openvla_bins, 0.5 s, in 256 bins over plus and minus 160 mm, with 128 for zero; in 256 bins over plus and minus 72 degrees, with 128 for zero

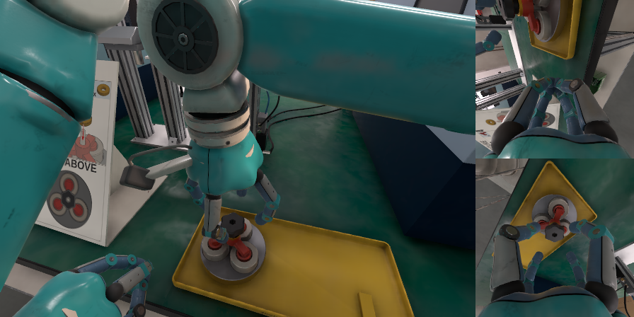R -7 71 284, 8 77 63, 32 -62 72, 62, tips 0 -37 123, 37 0 123, 0 38 123, -38 0 123. L -127 148 268, 20 4 98, 58 80 -15, 0, tips 0 5 122, 5 0 124, 0 -5 124, -4 0 124. Base. Head 12 36. Camera 331, 0 -81 -59

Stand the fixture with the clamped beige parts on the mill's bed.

129 126 126 132 106 102 125 128 128 128 128 128 128 128 128 128 128 128 128 128 128 128 128 128 128 0 128 128 128 128 128 128 128 128 128 128 128 128 128 128 128 128 128
